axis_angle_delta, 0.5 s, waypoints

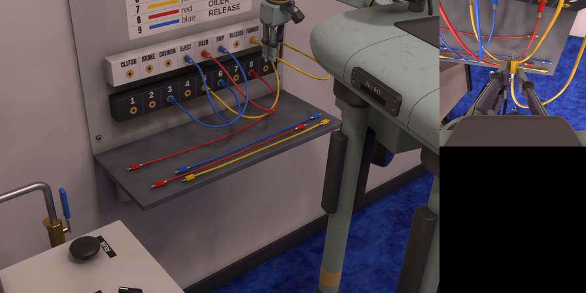R 679 17 1057, 6 3 -100, 39 -92 -1, 14. Base. Camera -605 657 1637, 80 -30 -53, -35 -94 -1

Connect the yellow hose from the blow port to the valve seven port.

position: 7.8 2.5 -0.5; rotation: -0.45 0.43 0.78 1.4; gripper: 0.0
base: 0.0 0.0 0.0
